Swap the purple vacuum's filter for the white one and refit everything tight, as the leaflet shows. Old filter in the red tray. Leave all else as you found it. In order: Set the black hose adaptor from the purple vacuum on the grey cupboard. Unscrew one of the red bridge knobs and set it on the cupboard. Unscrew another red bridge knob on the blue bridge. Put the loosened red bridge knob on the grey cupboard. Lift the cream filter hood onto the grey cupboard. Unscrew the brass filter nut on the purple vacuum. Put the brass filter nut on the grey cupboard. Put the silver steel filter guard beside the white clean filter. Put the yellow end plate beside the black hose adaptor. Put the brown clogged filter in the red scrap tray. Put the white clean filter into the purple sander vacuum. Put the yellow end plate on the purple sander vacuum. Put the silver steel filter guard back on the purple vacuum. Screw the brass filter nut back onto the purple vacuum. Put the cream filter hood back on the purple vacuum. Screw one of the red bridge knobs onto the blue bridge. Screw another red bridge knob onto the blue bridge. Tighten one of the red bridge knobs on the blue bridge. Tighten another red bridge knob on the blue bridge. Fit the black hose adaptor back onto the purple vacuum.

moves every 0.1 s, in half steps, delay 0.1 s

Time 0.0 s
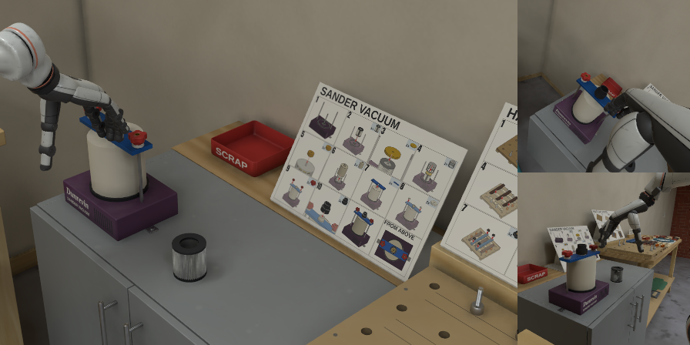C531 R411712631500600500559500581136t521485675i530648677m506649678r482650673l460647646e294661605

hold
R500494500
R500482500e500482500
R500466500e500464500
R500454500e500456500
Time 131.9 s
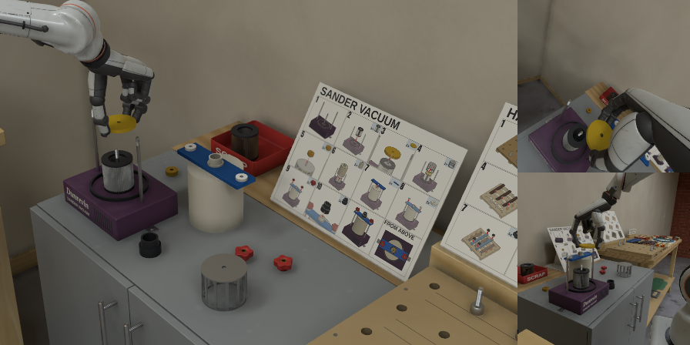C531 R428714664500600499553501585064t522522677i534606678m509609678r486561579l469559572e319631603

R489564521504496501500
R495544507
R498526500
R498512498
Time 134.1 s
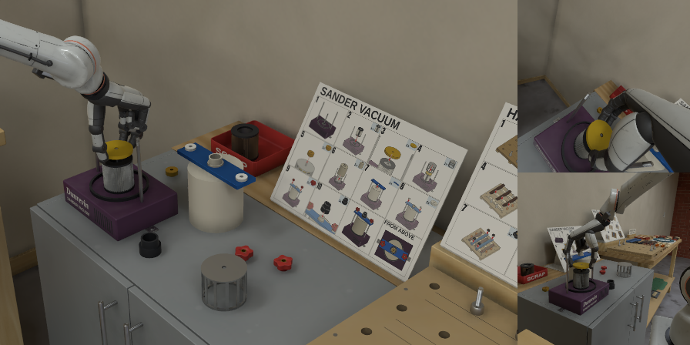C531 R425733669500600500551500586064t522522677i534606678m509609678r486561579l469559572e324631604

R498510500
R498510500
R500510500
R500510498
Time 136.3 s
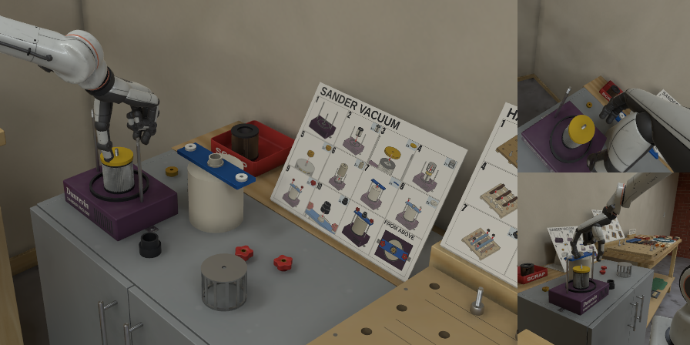C531 R433726658500600501561499579085t521513677i534620678m509619678r486558587l469557578e322631604

R566506412498526500500r500500503
R566508410498528500500r500500503l501499503
R564512412498528498500r500500503
R566514414498526498500r500500503
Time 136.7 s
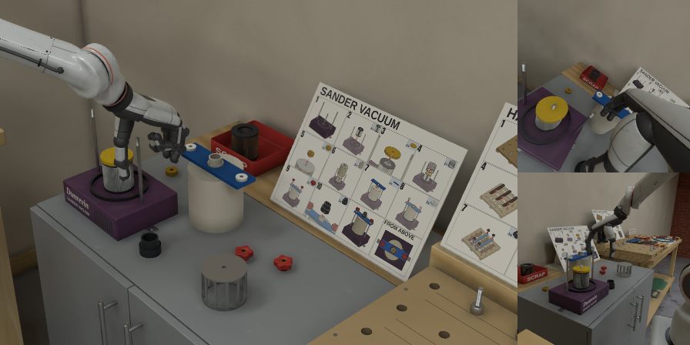C531 R448727639499600501576500566099t521506677i534626678m509627678r486557590l470555584e330631605

R566516414498526498500r500500503
R564518414496526497500
R564520414496526497500
R564524416498526498500
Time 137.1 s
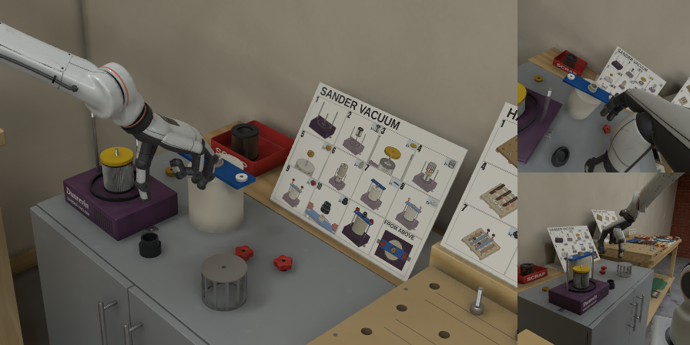C531 R463730621499600501587500550099t521506677i534626678m509627678r486557594l470556584e340632604

R564528416498526500500
R563530418496526497500
R561534419496526497500
R557538423498524498500
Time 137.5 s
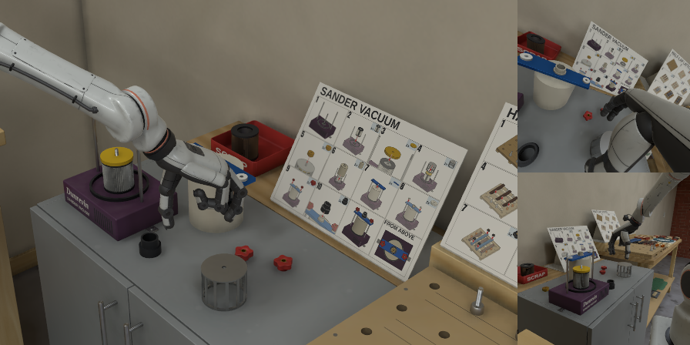C531 R477736602499600501595501532099t521506677i534626678m509627678r486557594l470556584e353635600

R544542439498520498500
R532540458496516497500
R517532480
R505522495499504496500
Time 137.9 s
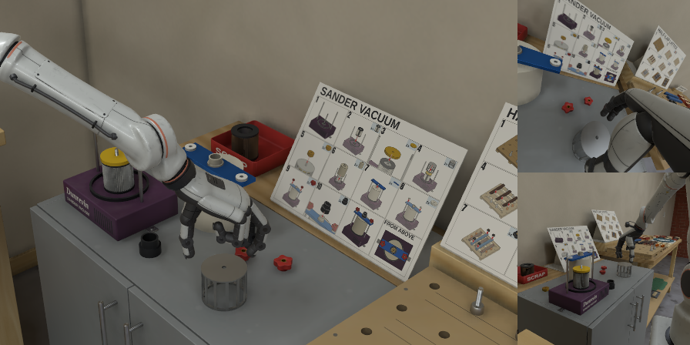C531 R487745589498600501599501517099t521506677i534626678m509627678r486557594l470556584e364640596

R498510502
hold
R500500502498500500500
hold
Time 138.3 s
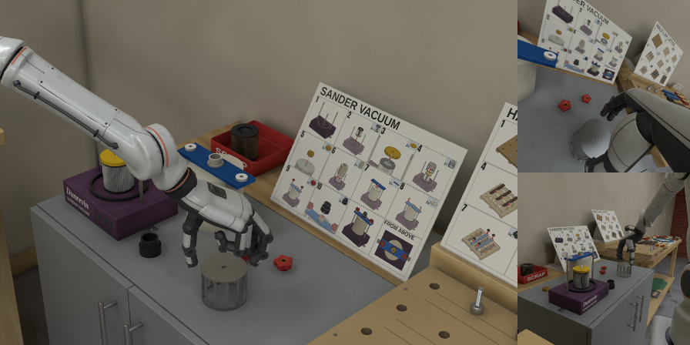C531 R488748588500600501599500515099t521506677i534626678m509627678r486557594l470556584e365640596

hold
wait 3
R496496501
hold
hold
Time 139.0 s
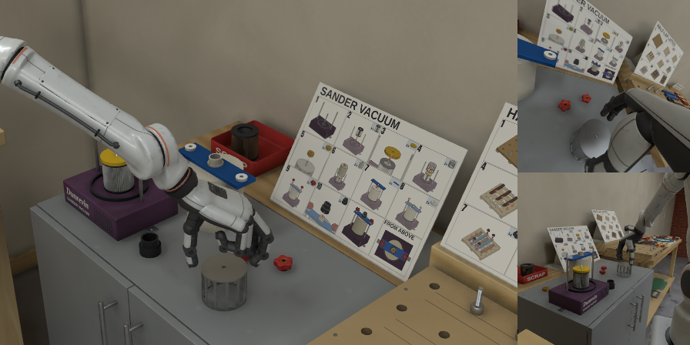C531 R488748588500600500599500515099t521506677i534626678m509627678r486557594l470556584e364640596

hold
R500512502
R502524502t500502500i500497500m500497500
R502534502t500504500i500495500m500495500
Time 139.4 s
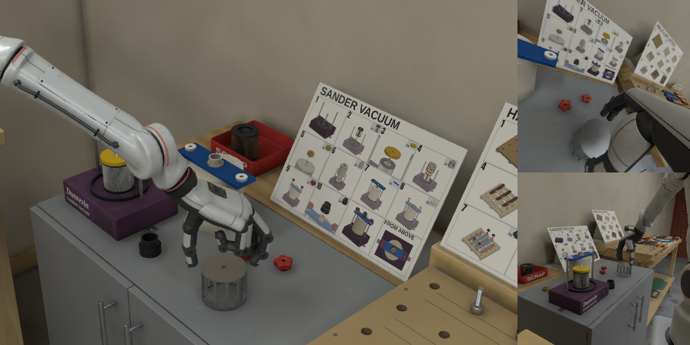C531 R488749588500600500599500515099t521506677i534626678m509627678r486557594l470556584e365640596

R500534500i500495500
R498528500t500504500i500495500m500495500
R498518502t500503500i500495500m500495500
R498506502t500504500i500495500m500495500
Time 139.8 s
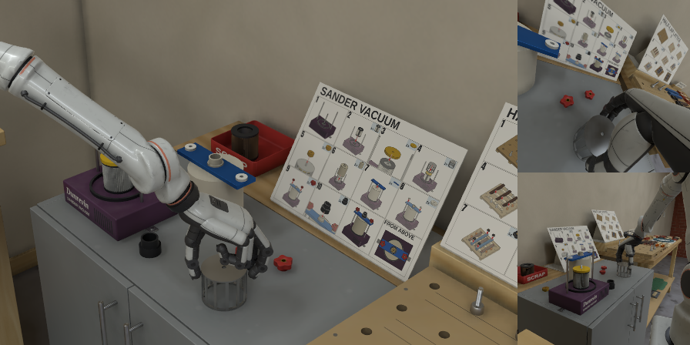C531 R489756588499600500599501515090t521510677i534621678m509622678r486557594l470556584e368642596

Rt500498500i500495500m500495500
Ri500495500m500494500
Ri500495500m500494500
Rt500499500i500495500m500494500
